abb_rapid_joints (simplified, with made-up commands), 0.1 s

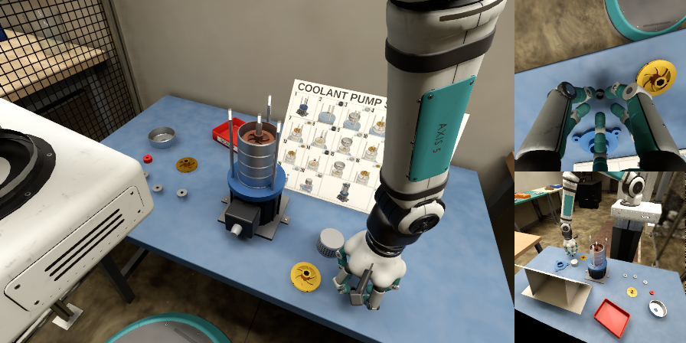R joints 51 58 103 0 18 -79, 367 -377 41, 0 0 -100, 88 48 0, 35, tips 0 -25 147, 24 -8 147, 15 21 147, -15 21 147, -24 -8 147. Torso joints 804. Base. Camera 34 -304 584, 66 33 -68, 48 -88 3
MoveAbsJ [50.9,58.2,103.4,-0.3,18.4,-79.3], v10, fine, tool0;
g_MoveTo 35.0;
Set_thumb [0.0,-25.0,146.8];
Set_index [24.1,-7.9,146.9];
Set_middle [15.2,20.7,146.6];
Set_ring [-15.3,20.8,146.6];
Set_little [-24.1,-8.2,146.8];
Set_torso [804.5];
Set_base [0.0,0.0,0.0];

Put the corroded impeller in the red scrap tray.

MoveAbsJ [50.8,51.5,106.8,-0.2,21.7,-79.2], v300, fine, tool0;
g_MoveTo 26.9;
Set_thumb [0.0,-22.0,144.8];
Set_index [20.1,-6.9,144.9];
Set_middle [12.2,16.7,144.6];
Set_ring [-12.3,16.8,144.6];
Set_little [-20.1,-6.2,144.8];
Set_base [-0.1,-0.2,0.0];
